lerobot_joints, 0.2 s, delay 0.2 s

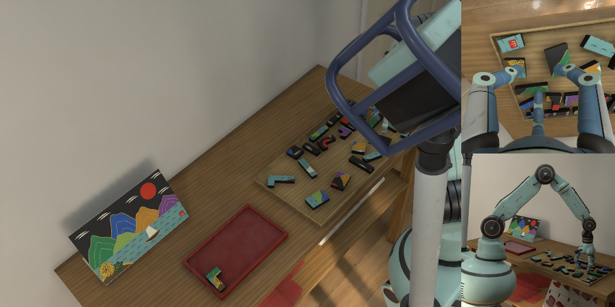R joints 43 33 104 10 37 -105, 345 -339 64, 0 1 -100, 59 81 1, 58, tips 0 -37 147, 32 19 147, -32 19 147. Torso joints 278. Base. Camera -226 748 1221, 56 -40 -73, -69 -71 -13
{"j1.pos": 43.1, "j2.pos": 33.4, "j3.pos": 104.1, "j4.pos": 9.7, "j5.pos": 37.4, "j6.pos": -104.5, "grip.pos": 41, "thumb_x.pos": 0.0, "thumb_y.pos": -37.3, "thumb_z.pos": 147.1, "index_x.pos": 31.8, "index_y.pos": 18.6, "index_z.pos": 147.2, "middle_x.pos": -31.8, "middle_y.pos": 18.8, "middle_z.pos": 146.9, "t1.pos": 277.6, "forward.pos": 0.0, "left.pos": 0.0, "turn_left.pos": 0.0}

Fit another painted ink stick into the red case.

{"j1.pos": 46.9, "j2.pos": 38.7, "j3.pos": 97.2, "j4.pos": 9.3, "j5.pos": 39.1, "j6.pos": -107.7, "grip.pos": 41, "thumb_x.pos": 0.0, "thumb_y.pos": -37.3, "thumb_z.pos": 147.1, "index_x.pos": 31.9, "index_y.pos": 18.7, "index_z.pos": 147.1, "middle_x.pos": -31.9, "middle_y.pos": 18.9, "middle_z.pos": 146.9, "t1.pos": 277.6, "forward.pos": -0.2, "left.pos": -0.2, "turn_left.pos": 0.0}
